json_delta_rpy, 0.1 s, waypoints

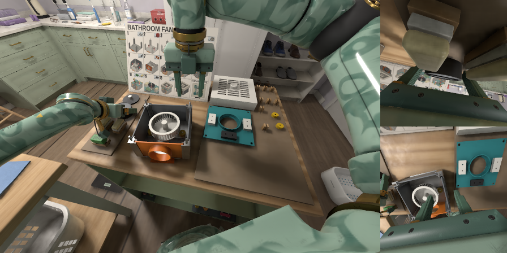R 492 -115 1041, 0 0 -100, -34 -94 0, 50. L 663 137 887, 68 -31 -67, 41 91 0, 94. Base. Head -17 50. Camera 186 -22 1263, 61 -19 -77, -29 -96 0

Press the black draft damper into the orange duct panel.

{"right": {"position": {"x": 0.2, "y": 0.4, "z": 0.0}, "rotation": {"roll": 0.1, "pitch": 0.2, "yaw": -0.5}}, "left": {"position": {"x": 0.1, "y": 0.0, "z": 0.4}, "rotation": {"roll": -0.2, "pitch": 0.4, "yaw": 0.4}}, "base": {"forward": 0.2, "left": 0.2, "turn_left": 0.0}}
